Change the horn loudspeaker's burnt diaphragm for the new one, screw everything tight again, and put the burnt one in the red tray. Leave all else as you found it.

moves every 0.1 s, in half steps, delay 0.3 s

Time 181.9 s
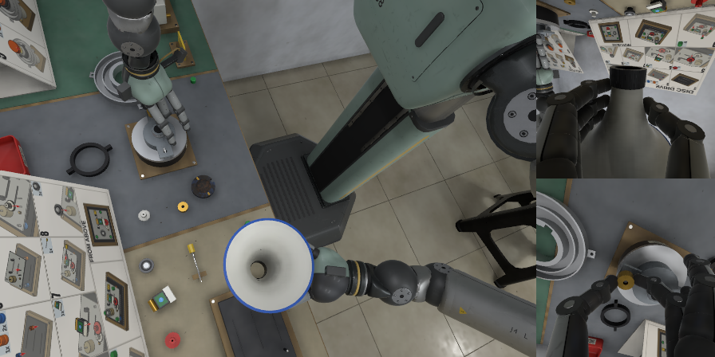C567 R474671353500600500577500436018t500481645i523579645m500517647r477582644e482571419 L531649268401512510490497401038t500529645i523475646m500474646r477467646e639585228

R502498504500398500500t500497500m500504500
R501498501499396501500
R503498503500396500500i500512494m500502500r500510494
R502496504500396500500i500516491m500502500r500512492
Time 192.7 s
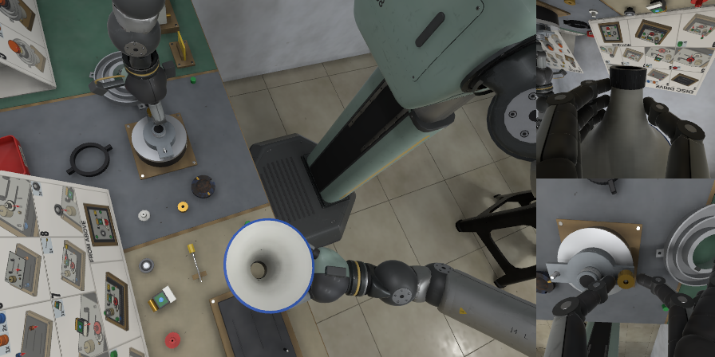C567 R475671352500600500443500582027t500477645i523602630m500522646r477598633e485556413 L532649268401512510490497401038t500529645i523475646m500474646r477467646e639585228

R501498501499478501500t500505500m500495500
Rt500505500m500500499
Rt500502499m500496498
R500500503500508500500t500506497i500496503m500489496r500499500
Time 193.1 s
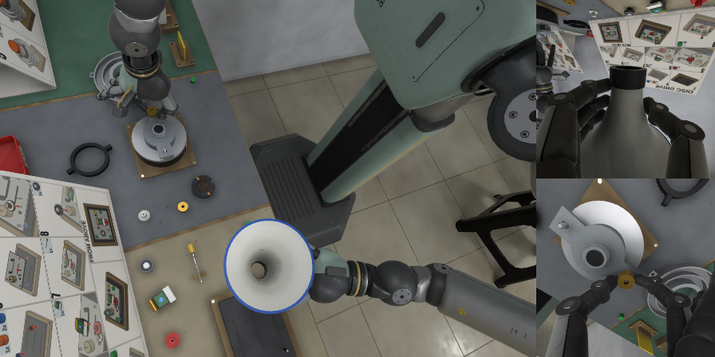C567 R475671352500600501405500531019t500481645i523603629m500518647r477598633e486552410 L532649268401512510490497401038t500529645i523475646m500474646r477467646e639585228

R500500503500544500500t500510496i500494505m500483494r500496504
R500498503500584500500t500511495i500494505m500482493r500493506
R500498503500604500500i500494505r500493505
R500498503500606500500t500511496i500494505r500494505
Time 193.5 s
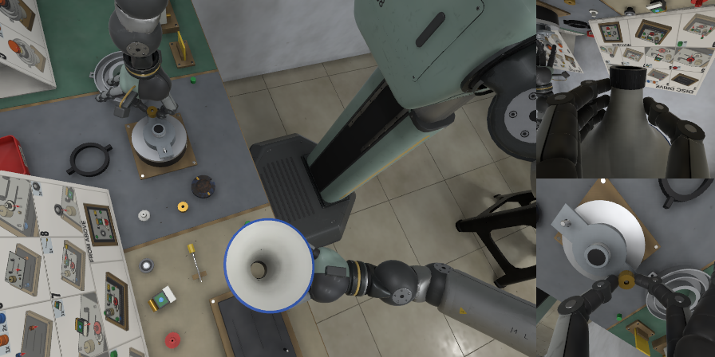C567 R475671352499600500405500531017t500483645i523602630m500517646r477601631e486552411 L532649268401512510490497401038t500529645i523475646m500474646r477467646e639585228

R500498503500604500500i500493505r500495504
R503498503500604500500i500493504r500494504
R503498503499606501500i500493504r500497502
R501498501499604501500i500493504
